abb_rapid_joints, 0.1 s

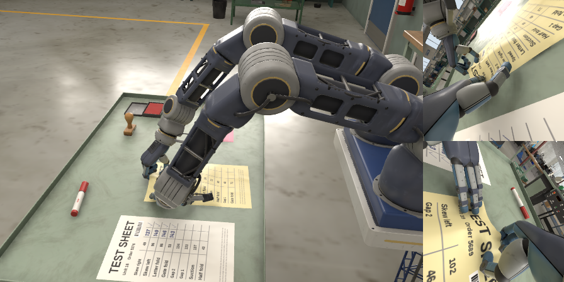R joints -2 67 -4 78 64 23 -93, 818 -80 6, -11 -7 -99, 79 60 -14, 5, tips 14 25 90, 16 48 91, 5 37 59, -8 34 53. L joints 13 67 12 89 66 27 -132, 751 71 -11, 0 -1 -100, -46 89 -1, 59, tips 80 -53 65, 22 -119 84, 4 -130 84, -14 -120 84. Torso joints 598. Camera 574 872 695, 8 -86 -50, -99 -11 4
T_ROB_R: MoveAbsJ [-2.0,66.8,-3.9,78.0,63.5,23.0,-92.7], vmax, fine, tool0;
T_ROB_R: g_MoveTo 4.5;
T_ROB_R: Set_thumb [14.4,25.1,90.3];
T_ROB_R: Set_index [15.8,47.8,90.9];
T_ROB_R: Set_middle [5.4,36.7,59.3];
T_ROB_R: Set_ring [-8.2,33.9,52.6];
T_ROB_L: MoveAbsJ [12.6,66.8,12.3,89.1,65.5,26.5,-132.2], vmax, fine, tool0;
T_ROB_L: g_MoveTo 58.7;
T_ROB_L: Set_thumb [79.9,-53.3,64.9];
T_ROB_L: Set_index [22.0,-118.7,83.7];
T_ROB_L: Set_middle [3.7,-130.3,83.6];
T_ROB_L: Set_ring [-14.3,-119.7,84.0];
Set_torso [598.4];

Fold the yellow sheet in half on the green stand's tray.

T_ROB_R: MoveAbsJ [-3.9,65.8,-5.0,80.8,69.0,17.6,-89.1], vmax, fine, tool0;
T_ROB_R: g_MoveTo 4.8;
T_ROB_R: Set_thumb [14.4,25.1,90.6];
T_ROB_R: Set_index [15.9,47.5,90.8];
T_ROB_R: Set_middle [5.4,36.8,59.7];
T_ROB_R: Set_ring [-8.2,34.0,54.0];
T_ROB_L: MoveAbsJ [12.3,66.8,11.9,89.0,65.3,26.4,-131.7], vmax, fine, tool0;
T_ROB_L: g_MoveTo 56.8;
T_ROB_L: Set_thumb [80.9,-54.2,62.9];
T_ROB_L: Set_index [21.9,-117.9,84.6];
T_ROB_L: Set_middle [3.4,-129.5,84.8];
T_ROB_L: Set_ring [-14.2,-118.7,84.8];
